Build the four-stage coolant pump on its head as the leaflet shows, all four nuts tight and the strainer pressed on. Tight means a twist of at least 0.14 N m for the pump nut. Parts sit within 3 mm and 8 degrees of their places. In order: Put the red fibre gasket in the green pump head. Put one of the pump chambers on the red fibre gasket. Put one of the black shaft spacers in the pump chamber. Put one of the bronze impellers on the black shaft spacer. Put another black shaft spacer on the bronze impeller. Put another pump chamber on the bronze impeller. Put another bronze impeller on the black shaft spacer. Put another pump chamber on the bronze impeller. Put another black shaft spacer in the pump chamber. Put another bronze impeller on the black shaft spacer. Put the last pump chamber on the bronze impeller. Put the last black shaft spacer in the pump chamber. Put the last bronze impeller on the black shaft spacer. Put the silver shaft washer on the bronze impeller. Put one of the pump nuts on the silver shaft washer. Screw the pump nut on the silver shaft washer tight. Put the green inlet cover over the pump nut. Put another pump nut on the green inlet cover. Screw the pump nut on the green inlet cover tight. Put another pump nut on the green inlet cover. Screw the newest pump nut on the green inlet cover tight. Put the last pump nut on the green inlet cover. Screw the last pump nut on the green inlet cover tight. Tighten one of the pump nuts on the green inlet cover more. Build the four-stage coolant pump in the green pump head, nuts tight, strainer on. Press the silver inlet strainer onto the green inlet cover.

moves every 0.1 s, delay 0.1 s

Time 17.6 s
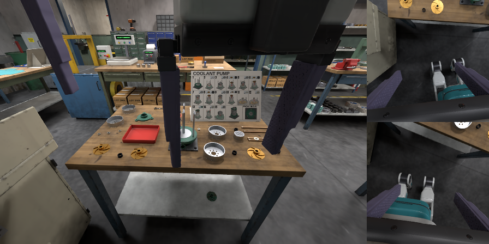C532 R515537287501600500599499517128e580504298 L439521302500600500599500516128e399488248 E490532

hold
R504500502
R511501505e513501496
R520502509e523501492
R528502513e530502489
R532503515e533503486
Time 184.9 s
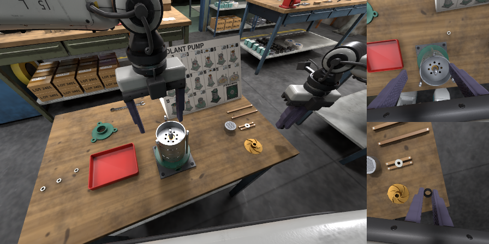C550 R595605333500600500600500495019e630531267 L480581315500600500592500539086e410509285 E493550

R470480494500495500500 L461505515500494501500e476503489
R467482493500495500500 L461505514500494500493
R466481492500496500500 L461505513500495500500
R466480493500496500500e490487514 L462506513500495501494
R467481494500495500500 L462505513500494501500
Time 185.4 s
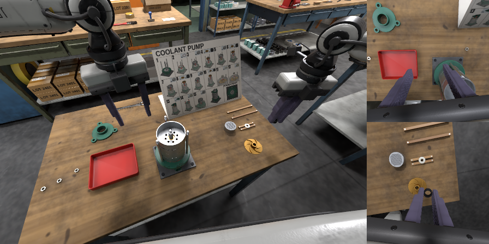C550 R577594330501600500600499504019e626526274 L459584323500600500588500548066e397512279 E493550

R467482494499495500500 L462505513500494500493
R467482494499495501500 L462506514501495500500
R467481493500495501500 L463507515501495501497
R468481492500495500500e484485514 L464510515500496501500
R468482494500495500500 L466514514500497500500e492507494
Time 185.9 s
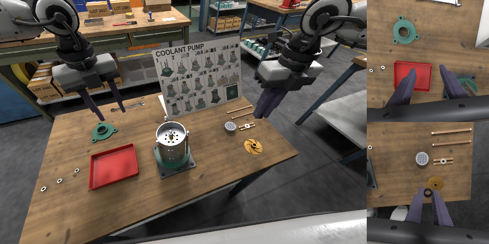C550 R561585326501600500599499512019e620521281 L440587330500600500583500556056e389516274 E493550

R467482495500495500500 L467518513500498500500
R466482494500496501500 L469520512
R465487494500496501500 L469523511
R463493493500496500500 L469524511
R461498492500497500500e473489516 L472525511
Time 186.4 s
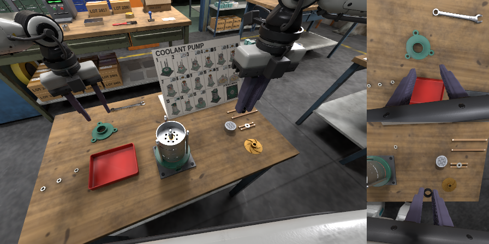C550 R540574323501600501598499522019e606512291 L420598338500600500581500559056e385523272 E493550

R461501491500497501500 L476526510
R462501491500497501500 L484527507
R462501490500497501500 L492527504
R461501491500497500500e468492513 L497523502
R461501491500497500500 L499517500
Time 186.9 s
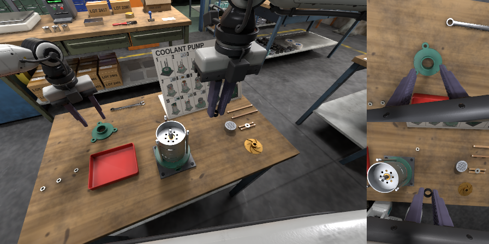C550 R521574318501600501596499527019e593508298 L411611342500600500581500559056e385529273 E493550

R461500491500498501500 L500509500
R461500490500497501500
R462500491500497501500
R464501492500497501500e467496504
R472506494
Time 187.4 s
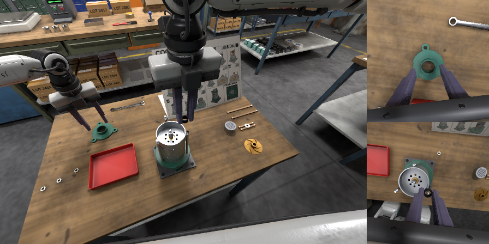C550 R499575313501600500595499532019e573506304 L410616342500600500581500559056e385531273 E493550

R482512496500499500500
R493515499
R499514500
R500509500
hold
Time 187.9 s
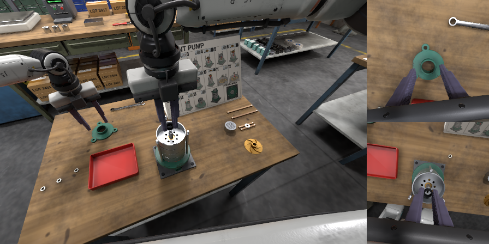C550 R491581311501600500594499534019e565507306 L410616342500600500581500559056e385531273 E493550

hold
hold
R501501500
R501502500
R501504500
R500506500
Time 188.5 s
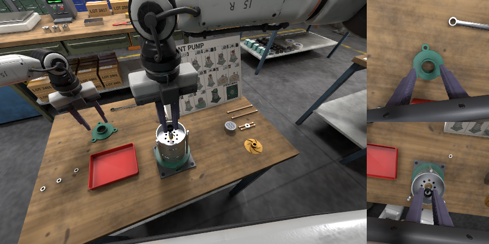C550 R491582311501600500594499534019e565508306 L410616342500600500581500559056e385531273 E493550

R500507500
R500506500
hold
R500501500
hold
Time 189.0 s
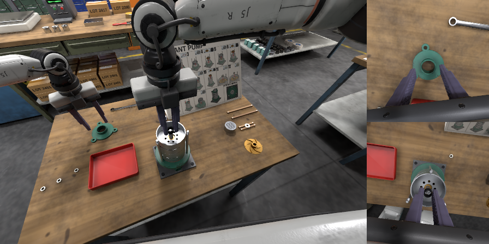C550 R491585311501600500594499534019e565509306 L410616342500600500581500559056e385531273 E493550

hold
R500501500
R500502500
R500503500
R500504500
R500505500
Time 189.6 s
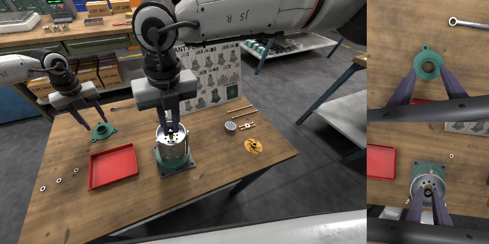C550 R491586311501600500594499534019e565510307 L410616342500600500581500559056e385531273 E493550

R500505500
R500505500
R499504500
R499503500
R500501500
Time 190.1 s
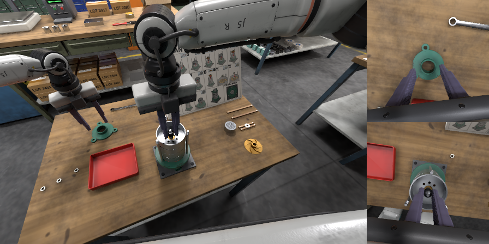C550 R491588311501600500594499534019e565511307 L410616342500600500581500559056e385531273 E493550

hold
hold
R500501500
R500503500
R500506501
R500506501
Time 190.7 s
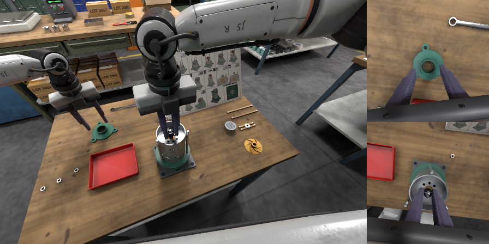C550 R491589311501600500594499534019e565511307 L410616342500600500581500559056e385531273 E493550

R500505500
R500504500
R500503500
R500503500
R500503500
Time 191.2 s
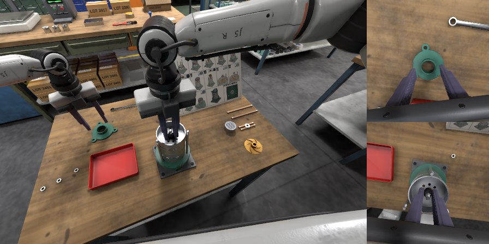C550 R491592311501600500594499534019e564513308 L410616342500600500581500559056e385531273 E493550

R500502500
hold
R500502500
hold
hold
hold
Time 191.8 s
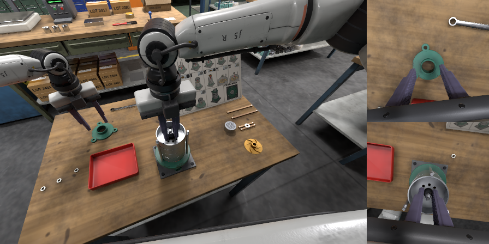C550 R491592312501600500594499534019e564513308 L410616342500600500581500559056e385531273 E493550

R500503500
hold
R500501500500500500515
R500501500500500500511
hold
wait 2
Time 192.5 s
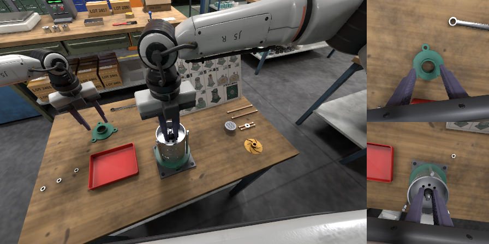C550 R491593312501600500594499534029e564513308 L410616342500600500581500559056e385531273 E493550

hold
hold
hold
R500491500
R500480500
R501471501e503484494
